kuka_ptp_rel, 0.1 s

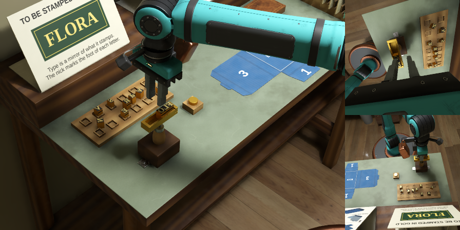R joints -5 -3 95 1 87 115, 625 56 172, 0 1 -100, 94 -34 0, 25. Base. Camera 218 947 1059, 27 -67 -69, -91 -41 3

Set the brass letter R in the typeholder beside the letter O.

PTP_REL {A1 1.03, A2 1.44, A3 -0.60, A4 -0.23, A5 -0.80, A6 -1.04}
